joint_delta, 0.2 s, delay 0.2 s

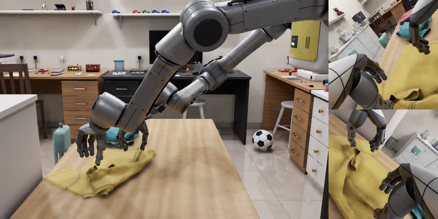R joints 42 24 -64 86 13 -70 73, 680 -56 813, 0 0 -100, 100 -1 0, 43, tips 14 21 134, 25 80 135, 6 81 135, -11 81 132. L joints 82 21 -139 55 73 18 47, 798 71 825, 9 -10 -99, -62 77 -14, 48, tips 13 -19 134, 25 -82 135, 7 -83 135, -12 -82 132. Torso joints 804. Base. Camera 562 1057 1222, 1 -97 -24, -100 -1 0

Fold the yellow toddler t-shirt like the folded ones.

R476548510543504508491494t500506499i500498500m500498500r500496500 L486481441418315576692488t501494500i500505500m500506500r500505500 B500500500
